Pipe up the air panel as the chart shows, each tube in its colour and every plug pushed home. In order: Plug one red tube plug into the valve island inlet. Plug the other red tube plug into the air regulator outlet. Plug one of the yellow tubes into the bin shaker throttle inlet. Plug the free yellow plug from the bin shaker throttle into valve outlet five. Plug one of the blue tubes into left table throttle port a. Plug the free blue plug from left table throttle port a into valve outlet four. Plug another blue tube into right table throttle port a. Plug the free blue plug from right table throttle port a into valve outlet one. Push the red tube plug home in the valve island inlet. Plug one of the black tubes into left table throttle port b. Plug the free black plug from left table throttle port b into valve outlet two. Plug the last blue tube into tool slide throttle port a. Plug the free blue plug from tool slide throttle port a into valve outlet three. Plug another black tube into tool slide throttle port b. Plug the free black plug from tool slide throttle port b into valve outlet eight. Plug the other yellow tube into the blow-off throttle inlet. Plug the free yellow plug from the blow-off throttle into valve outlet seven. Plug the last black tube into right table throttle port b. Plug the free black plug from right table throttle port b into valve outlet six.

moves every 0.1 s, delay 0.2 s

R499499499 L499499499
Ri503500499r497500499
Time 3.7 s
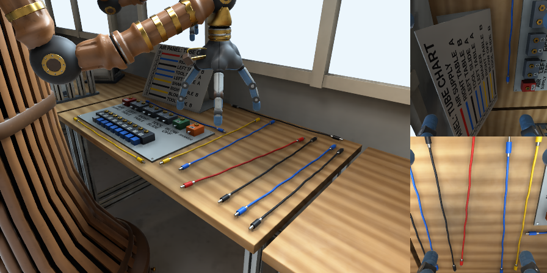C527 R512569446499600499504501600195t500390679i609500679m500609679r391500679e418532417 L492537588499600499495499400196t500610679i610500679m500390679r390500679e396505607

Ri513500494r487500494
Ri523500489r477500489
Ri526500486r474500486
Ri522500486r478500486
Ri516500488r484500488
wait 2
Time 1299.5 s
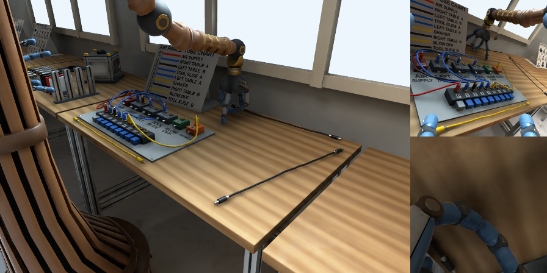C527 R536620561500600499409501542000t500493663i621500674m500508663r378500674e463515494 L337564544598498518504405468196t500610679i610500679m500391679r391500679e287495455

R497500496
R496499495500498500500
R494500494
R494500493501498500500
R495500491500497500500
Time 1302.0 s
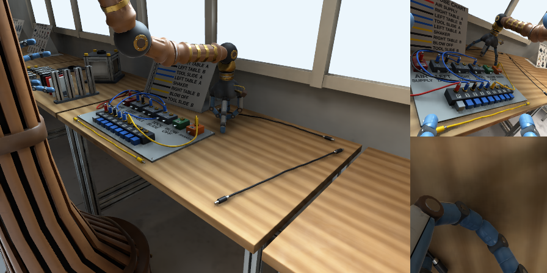C527 R526621543501600500401501515000t500493663i621500674m500508663r378499674e449528476 L337564544598498518504405468196t500610679i610500679m500391679r391500679e287495455

R499499496500499500500
R498500494500497500500
R497500491500495500500
R496500490500494500500
R496500489499493500500
R497500490499493500500
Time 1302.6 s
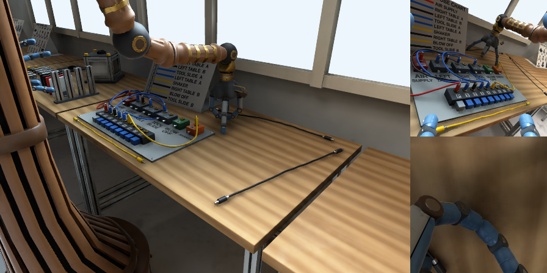C527 R525621542501600500401501511000t500493663i621500674m500508663r378499674e448529474 L337564544598498518504405468196t500610679i610500679m500391679r391500679e287495455

R497500489500494500500
R497500489500494500500
R498500489500493500500
R498500489499493500500
R498500489499494500500
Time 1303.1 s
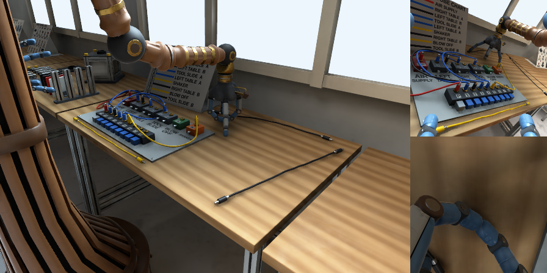C527 R524621536501600500400501499000t500493663i621500674m500508663r377499674e445531469 L337564544598498518504405468196t500610679i610500679m500391679r391500679e287495455

R498499489500494500500
R498500489500494500500
R498499489500494500500
R498499490500494500500
R498500489499493500500
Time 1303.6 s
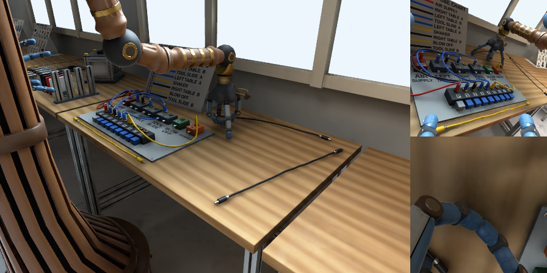C527 R523621531501600500401501487000t500493663i621500674m500508663r378499674e443533465 L337564544598498518504405468196t500610679i610500679m500391679r391500679e287495455

R498500489499493500500
R497499490500494500500
R498499493500495500500
R499500494500497500500
hold
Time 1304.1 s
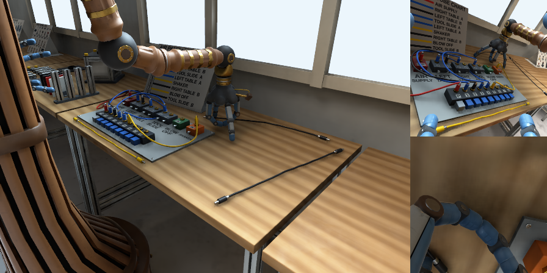C527 R521621525501600500403501475000t500493663i621500674m500508663r378499674e441534460 L337564543598498518504405468196t500610679i610500679m500391679r391500679e287495455

hold
hold
hold
R499498501
R500495502
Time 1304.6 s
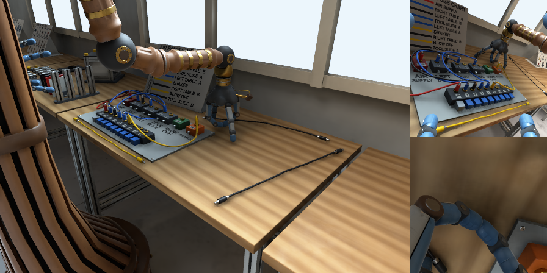C527 R521621524501600500404501472000t500493663i621500674m500508663r378500674e440534459 L337564543598498518504405468196t500610679i610500679m500391679r391500679e287495455

R501493503
R503493504
R506493504500501500500
R510492503500503500500
R516493503500505500500
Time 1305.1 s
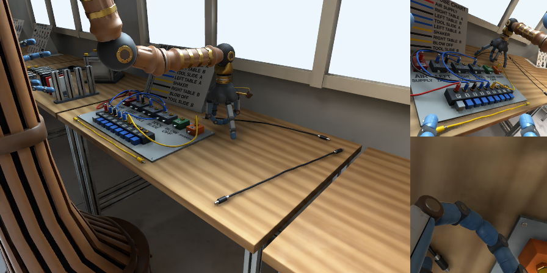C527 R522618525501600500404501472000t500493663i621500674m500508663r378500674e441534460 L337564543598498518504405468196t500610679i610500679m500391679r391500679e287495455

R522493504500505500500
R525494502500504500500
R527495500500505500500
R527497498500507500500
R527499496500509500500e516491516
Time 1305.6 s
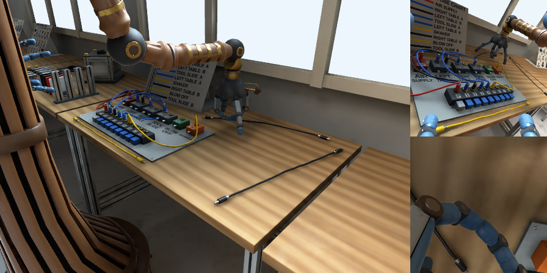C527 R531615527501600500402501479000t500493663i621500674m500508663r378500674e447531467 L337564543598498518504405468196t500610679i610500679m500391679r391500679e287495455

R527500493500510499500
R526500492500510499500
R521501491500510499500
R514502492500509499500
R505503493500506499500
